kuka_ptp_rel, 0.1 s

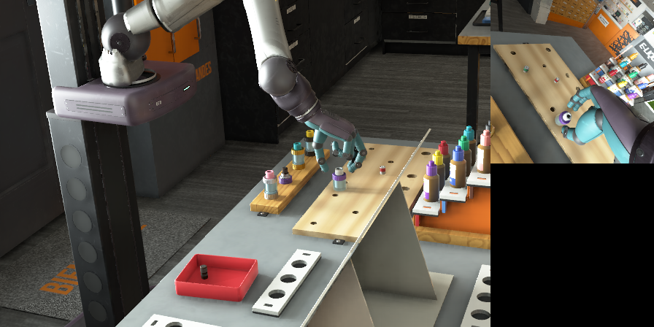R joints -21 64 -57 92 -77 -62 77, 623 -64 66, -1 1 -100, 88 47 0, 38, tips 15 20 124, 24 73 125, 7 74 125, -10 40 61, -22 40 56. Torso joints 680. Base. Camera 1266 -1505 733, -48 79 -38, 87 49 -8

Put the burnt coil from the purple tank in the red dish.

PTP_REL {A1 -1.62, A2 -1.46, A3 -1.38, A4 4.51, A5 0.74, A6 0.27, A7 -0.47}
GRIP(38.7)
SET_ring({ring_x 0.1, ring_y -0.3, ring_z 1.0})
SET_little({little_x 0.2, little_y -0.2, little_z 1.4})
